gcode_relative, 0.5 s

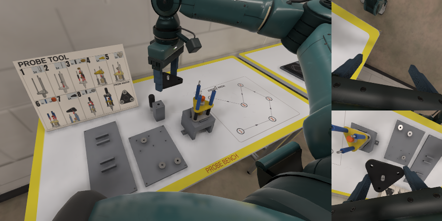R 462 -212 1078, 0 0 -100, -54 84 0, 76. L 278 360 967, 0 -1 -100, -29 96 -1, 110. Base. Head -26 46. Camera 102 -35 1354, 63 -30 -72, -43 -90 0

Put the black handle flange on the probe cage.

T1 G91 G1 X-26.7 Y-87.2 Z-2.2 A-0.2 B0.0 C0.6 S66.6
